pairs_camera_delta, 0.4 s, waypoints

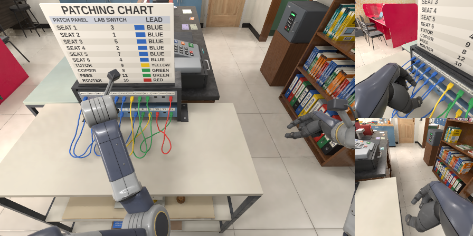R 366 41 551, -45 37 81, 53 -62 58, 15, tips 15 26 124, 15 68 126, 6 43 74, -10 40 66, -21 39 60. L -244 -34 628, 18 14 97, 93 30 -22, 15, tips 15 -26 125, 15 -68 126, 6 -44 74, -10 -40 66, -21 -39 60. Base. Head 0 47. Camera 1493, 0 -68 -73

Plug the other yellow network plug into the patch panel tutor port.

R: position x=+0 y=+0 z=+0 grip=+1 thumb thumb_x=+0 thumb_y=+0 thumb_z=+0 index index_x=+0 index_y=+0 index_z=+0 middle middle_x=+0 middle_y=+0 middle_z=+0 ring ring_x=+0 ring_y=+0 ring_z=+0 little little_x=+0 little_y=+0 little_z=-1 | L: position x=-76 y=+63 z=-61 rotation rx=-3.2 ry=+16.8 rz=+17.7 grip=+1 thumb thumb_x=+0 thumb_y=+0 thumb_z=+0 index index_x=+0 index_y=+0 index_z=+0 middle middle_x=+0 middle_y=+0 middle_z=-1 ring ring_x=+0 ring_y=+0 ring_z=+0 little little_x=+0 little_y=+0 little_z=-1 | base forward=+0 left=+0 turn_left=+0.0 | head pan=-0.2 tilt=-0.1
